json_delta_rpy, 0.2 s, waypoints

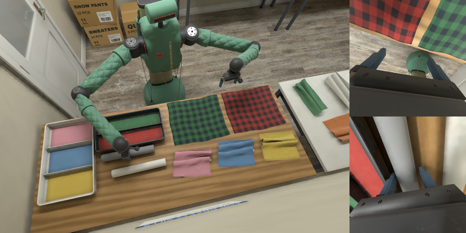R 857 -459 28, 0 0 -100, 100 -9 0, 59. L 578 376 144, 0 0 -100, 0 -100 0, 110. Base. Camera 1239 -247 1272, -41 13 -90, 29 96 1

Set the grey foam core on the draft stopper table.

{"right": {"position": {"x": 0.9, "y": -0.1, "z": 0.5}, "rotation": {"roll": 0.4, "pitch": -0.3, "yaw": 0.0}, "grip": 0.50}, "left": {"position": {"x": 0.1, "y": 0.0, "z": -0.1}}}
